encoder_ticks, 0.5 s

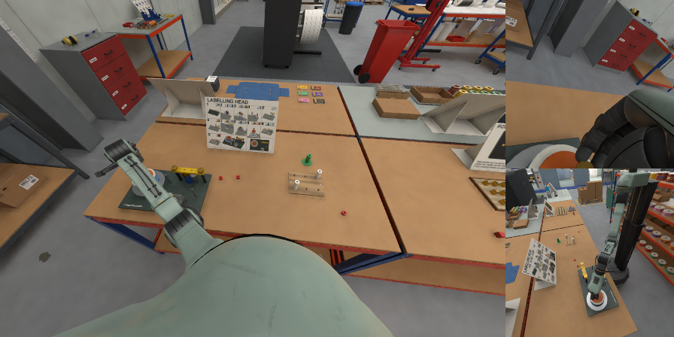R joints -54 42 75 -5 -78 7, 520 611 128, 3 2 -100, 69 73 4, 21, tips 20 35 149, 31 75 150, 8 76 149, -13 52 67. Torso joints 656. Base. Head 7 52. Camera 105 10 769, 61 8 -79, 12 -99 0
1432,2523,2904,1991,1158,2126,21,20,35,149,31,75,150,8,76,149,-13,52,67,656,0,0,2048,2129,2639

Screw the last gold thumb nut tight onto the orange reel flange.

1433,2517,2904,1995,1168,2127,7,22,48,146,30,68,148,8,71,147,-13,52,67,656,0,0,2048,2129,2639
